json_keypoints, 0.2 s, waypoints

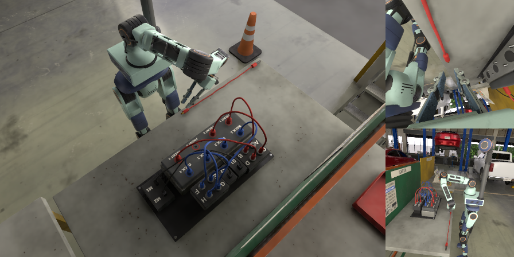R 254 88 78, -2 -74 -67, 100 -1 -1, 28. Base. Camera 881 -370 1161, -39 31 -87, 63 78 -1
{"arm": {"points": [255.6, 176.6, 158.5, 229.7, 88.0, 78.1, 277.8, 87.5, 77.6]}, "base": [0.0, 0.0, 0.000]}

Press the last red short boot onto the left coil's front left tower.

{"arm": {"points": [254.3, 175.6, 151.2, 228.7, 87.6, 70.1, 276.9, 87.3, 69.6]}, "base": [-0.2, 0.1, 0.000]}
